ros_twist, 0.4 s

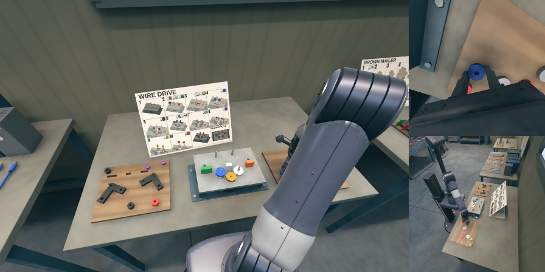R 366 -276 28, 0 0 -100, 67 -74 0, 39. Base. Head -10 46. Camera 20 139 677, 69 -12 -72, -17 -99 0

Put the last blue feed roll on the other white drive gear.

twist: {linear: {x: 0.003, y: 0.025, z: 0.105}, angular: {x: 0.00, y: 0.01, z: 0.02}}
gripper: {position: 0.000}
cmd_vel: {linear: {x: 0.000, y: 0.000}, angular: {z: 0.000}}
head: {pan: 0.00, tilt: 0.00}
